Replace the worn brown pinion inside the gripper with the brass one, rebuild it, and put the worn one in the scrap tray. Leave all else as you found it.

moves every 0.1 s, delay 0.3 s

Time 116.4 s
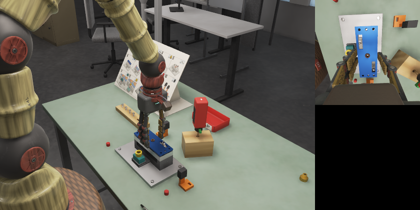C531 R497655464500600499580500560057e456505411

R481477523
R470489534
R464500540
R463506541
R463509540
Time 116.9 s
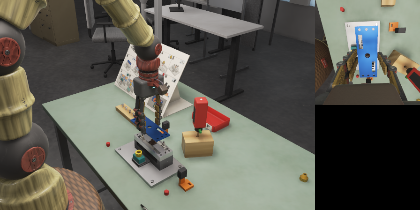C531 R492642468500600500580500560057e449500407

R464511539
R465513538
R465517537
R468524535
R473530530
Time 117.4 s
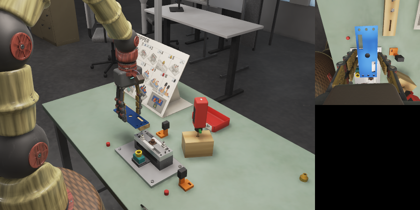C531 R473645490500600499580501560057e445504420

R482531519
R492526508
R498518500502500500500
R500512498
R500510498
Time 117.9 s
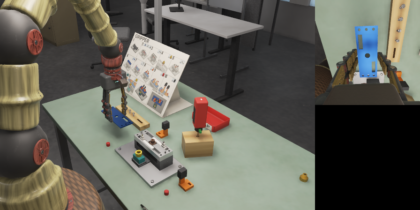C531 R458659507500600498580501560057e441514437

R500511499
R500511499
R500510499
R500509498
R500509498
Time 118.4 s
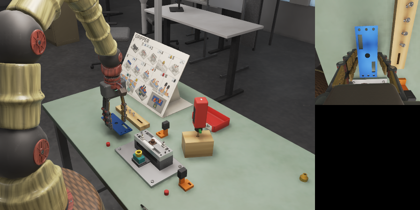C531 R458667508500600500580500560057e442519441

R500509498
R500508499
hold
hold
hold
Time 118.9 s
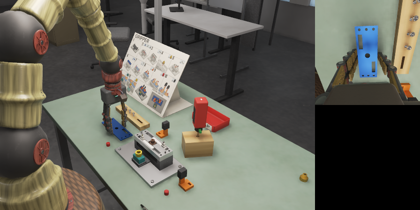C531 R458673508500600500580500560057e442522444

R500499498500500500515
R500499498500500500512
hold
hold
hold
hold
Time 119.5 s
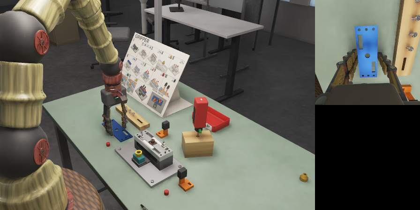C531 R458675508500600500580500560057e443523445

hold
hold
R500490499
R500480498500500500460
R504467495500500500460
R508459490500500500460
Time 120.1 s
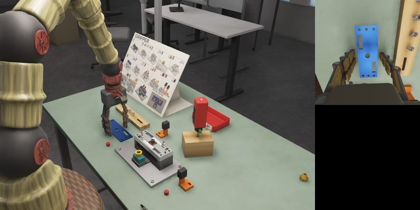C531 R458675508500600500580500560070e443523445

R516458481
R523462473
R528468468500500501463
R530473466
R531477463
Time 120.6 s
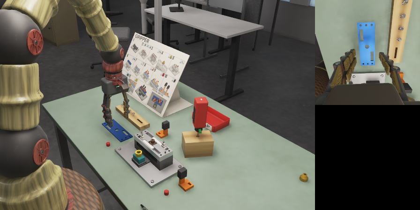C531 R461659504500600500580500560065e442513434

R532480462
R533482462
R533484461
R534487460
R533493461
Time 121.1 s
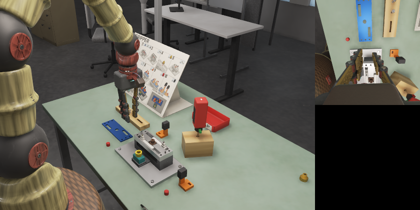C531 R476646486499600501580500560028e446504417

R528506466
R522517474
R513522484
R505519493
R500510498
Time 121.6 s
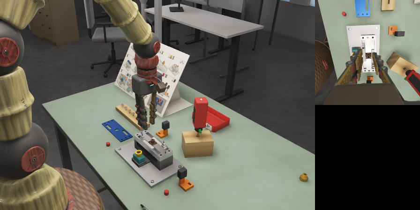C531 R493642467499600501580500560028e450500406

R499503499
hold
hold
R501506498
R501514498
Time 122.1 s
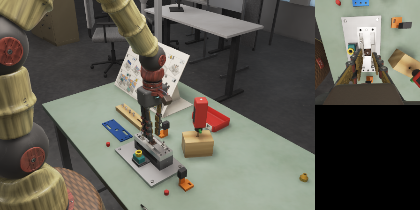C531 R496650464500600500580500560028e454503409

R500516498
R500511499
R499504498500500499500
R500500498
hold
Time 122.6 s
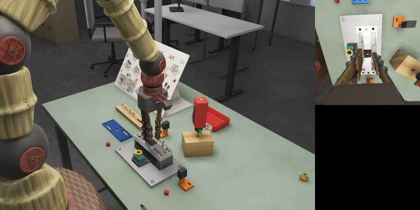C531 R497656464499600500580501560028e456506412

R500499499500500500479
hold
hold
hold
R500498498
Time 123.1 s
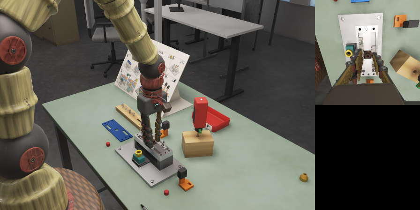C531 R497657463500600500580500560028e456506412

hold
hold
hold
hold
hold
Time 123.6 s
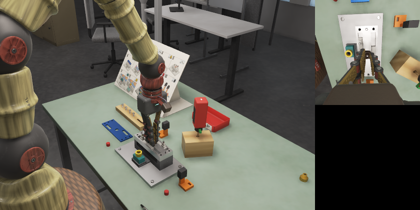C531 R497657464500600500580500560012e456506412

R500492499
R500486499
R500481499
R500479498
R501473499
R504469502
R514472513
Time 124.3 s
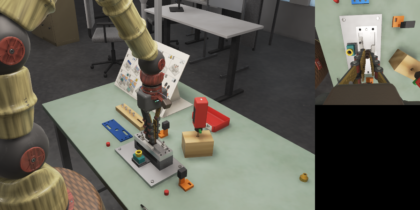C531 R497652464500600500580500560011e454504410

R526481524
R535493533
R539501536
R540505536
R539506535
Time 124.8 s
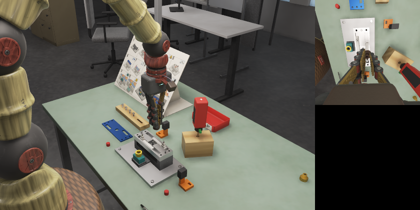C531 R502639469500600500580500560011e453501408

R538506535
R538506535
R539507536
R539508536
R539508536
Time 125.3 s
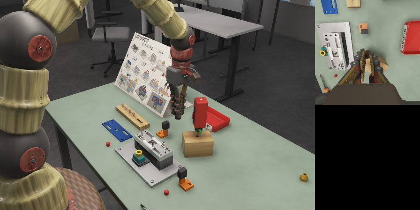C531 R522642488499600499580501560011e468512423

R538507536
R538508535
R538511535
R535518532
R530523527
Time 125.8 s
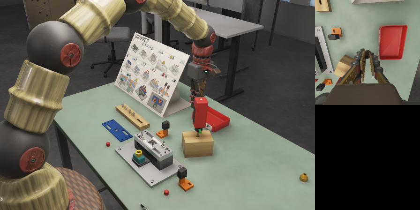C531 R543647508499600499580501560011e482530438

R519523516
R508518506
R500509499
hold
hold
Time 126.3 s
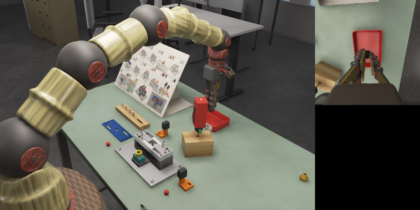C531 R559657524499600499580501560011e493554449

hold
hold
hold
R500506498
R499515498
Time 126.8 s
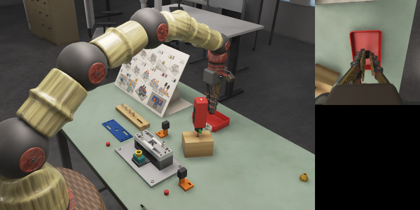C531 R559660524500600500580500560011e493555449

R499521498
R500518499
R500513498
R499508497
hold
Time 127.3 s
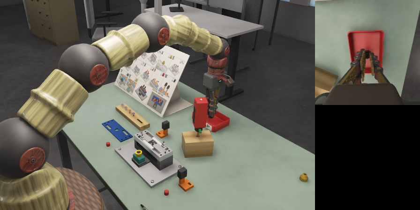C531 R559666524500600499580500560011e494558450

R500500498
hold
hold
R500498498
hold
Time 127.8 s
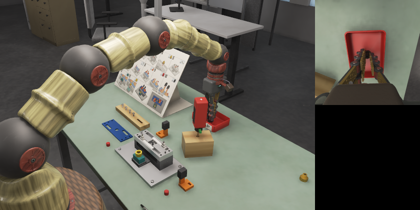C531 R559670524500600500580500560011e495560451

hold
hold
R499499499500500500514
R499499499500500500512
hold
hold
